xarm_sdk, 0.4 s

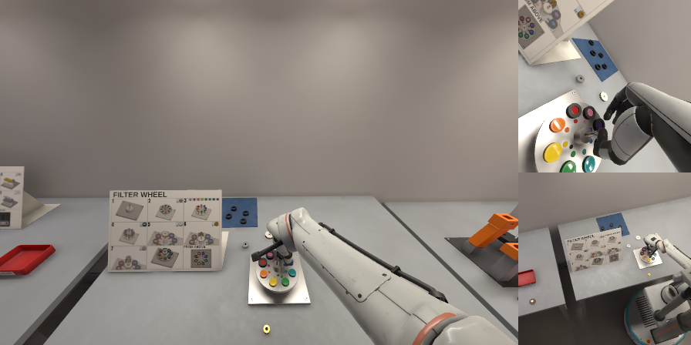R 458 56 68, 5 -21 -98, 97 25 -1, 10, tips 25 44 155, 25 88 157, 9 62 105, -14 57 94, -31 56 84. Base. Camera 31 154 629, 88 -2 -47, -3 -100 0
arm.set_servo_cartesian([458.5, 55.7, 67.9, -179.5, 12.5, 104.8])
arm.set_gripper_position(63)
arm.move_thumb(24.6, 43.6, 155.0)
arm.move_index(25.0, 88.1, 157.1)
arm.move_middle(8.9, 61.7, 105.0)
arm.move_ring(-14.1, 57.2, 93.9)
arm.move_little(-30.8, 55.9, 84.1)
base.move(0.0, 0.0, 0.0)

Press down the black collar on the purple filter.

arm.set_servo_cartesian([459.0, 58.8, 66.3, -179.9, 0.5, 104.5])
arm.set_gripper_position(9)
arm.move_thumb(24.6, 48.5, 154.9)
arm.move_index(26.2, 78.4, 157.3)
arm.move_middle(8.8, 61.8, 105.3)
arm.move_little(-30.5, 56.0, 83.5)
base.move(0.1, -0.2, 0.0)
